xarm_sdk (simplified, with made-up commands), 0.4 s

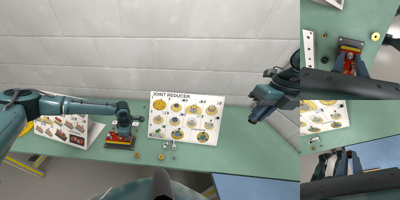R 391 -349 327, 0 -1 -100, 0 -100 1, 13. L 428 159 78, 0 0 -100, -100 1 0, 27. Base. Head 5 38. Camera 115 8 596, 78 7 -62, 9 -100 0
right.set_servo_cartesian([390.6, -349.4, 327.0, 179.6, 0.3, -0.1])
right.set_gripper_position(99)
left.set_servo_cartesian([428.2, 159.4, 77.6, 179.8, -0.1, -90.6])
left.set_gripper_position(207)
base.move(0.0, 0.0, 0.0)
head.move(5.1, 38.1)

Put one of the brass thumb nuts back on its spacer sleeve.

right.set_gripper_position(0)
left.set_servo_cartesian([419.0, 152.2, 107.1, 179.6, -0.1, -90.1])
